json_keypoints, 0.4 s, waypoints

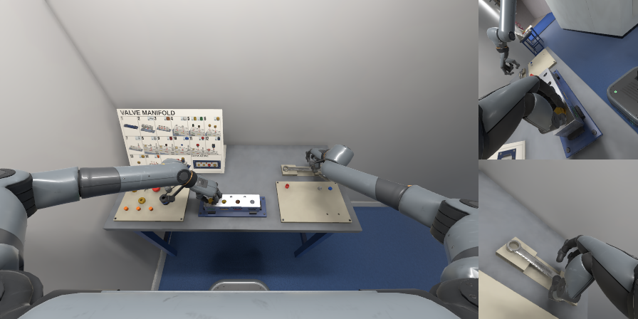R 637 -350 61, 0 0 -100, 100 0 0, 16, tips 18 24 107, 26 69 109, 6 44 75, -13 40 66. L 449 122 70, 1 0 -100, 5 100 0, 12, tips 18 -34 122, 25 -61 124, 6 -63 124, -13 -42 57. Base. Head 0 52. Camera 124 -1 753, 62 0 -78, 0 -100 0
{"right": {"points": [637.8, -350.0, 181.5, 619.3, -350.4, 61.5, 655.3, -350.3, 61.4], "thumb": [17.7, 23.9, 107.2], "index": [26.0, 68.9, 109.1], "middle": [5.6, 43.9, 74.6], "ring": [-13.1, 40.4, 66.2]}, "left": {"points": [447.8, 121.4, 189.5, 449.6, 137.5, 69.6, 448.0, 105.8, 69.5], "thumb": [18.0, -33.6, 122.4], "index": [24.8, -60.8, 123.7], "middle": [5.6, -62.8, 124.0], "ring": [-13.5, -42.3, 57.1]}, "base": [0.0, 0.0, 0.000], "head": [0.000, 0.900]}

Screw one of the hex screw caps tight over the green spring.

{"right": {"points": [638.5, -350.1, 181.8, 620.1, -350.0, 61.8, 656.0, -349.9, 61.7], "thumb": [17.8, 24.0, 107.1], "index": [26.2, 68.9, 109.1], "middle": [5.6, 44.0, 74.5], "ring": [-13.3, 40.0, 65.4]}, "left": {"points": [450.8, 121.2, 189.4, 458.9, 127.7, 69.5, 443.4, 115.1, 69.4], "thumb": [16.0, -41.8, 120.3], "index": [24.9, -58.0, 122.6], "middle": [5.6, -55.9, 121.2], "ring": [-13.5, -43.3, 56.1]}, "head": [0.002, 0.900]}
